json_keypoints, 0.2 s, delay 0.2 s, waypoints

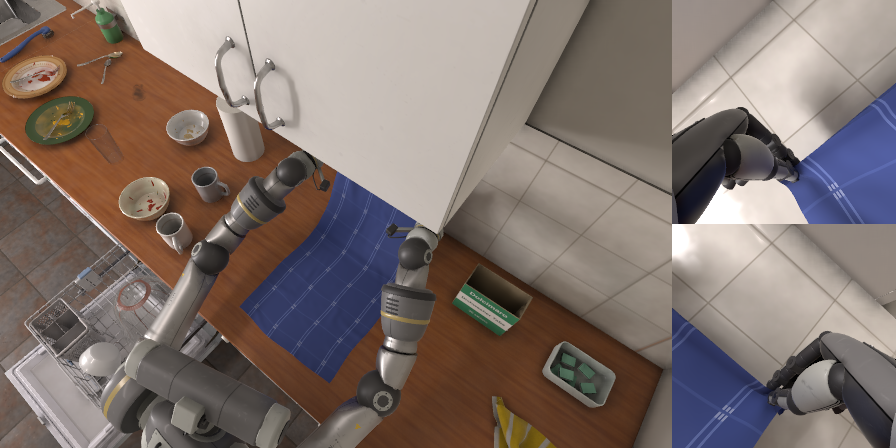R 1038 -120 276, 78 10 -62, 61 8 79, 0, tips 13 33 105, 20 41 105, 4 41 106, -8 36 47, -18 35 43. L 1039 171 276, 78 -10 -62, -61 7 -79, 0, tips 11 -33 106, 18 -40 105, 6 -43 106, -8 -36 47, -18 -36 42. Camera 430 -286 1125, 39 33 -86, 63 -78 -2
{"right": {"points": [944.6, -132.3, 350.1, 1032.2, -121.1, 268.2, 1044.4, -119.6, 284.0], "thumb": [12.7, 32.9, 105.1], "index": [20.1, 41.3, 105.3], "middle": [4.1, 40.9, 105.6], "ring": [-8.4, 35.7, 46.7], "little": [-18.1, 34.8, 42.9]}, "left": {"points": [945.3, 182.3, 349.9, 1032.7, 171.3, 267.8, 1045.0, 169.9, 283.6], "thumb": [11.0, -33.1, 106.0], "index": [18.4, -40.5, 105.0], "middle": [6.0, -43.0, 106.3], "ring": [-8.4, -35.9, 46.8], "little": [-18.3, -35.5, 42.4]}}

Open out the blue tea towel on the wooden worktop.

{"right": {"points": [909.8, -126.9, 358.6, 989.4, -116.7, 268.8, 1003.0, -114.8, 283.3], "thumb": [14.5, 51.1, 98.0], "index": [17.1, 32.3, 101.1], "middle": [4.5, 33.3, 100.5], "ring": [-7.9, 34.5, 47.7], "little": [-17.5, 33.7, 44.0]}, "left": {"points": [910.9, 186.4, 358.7, 989.9, 175.9, 268.5, 1003.6, 174.2, 282.9], "thumb": [14.1, -55.9, 98.2], "index": [17.1, -31.7, 101.8], "middle": [4.6, -33.8, 101.2], "ring": [-8.9, -35.4, 47.3], "little": [-18.0, -35.5, 42.4]}}
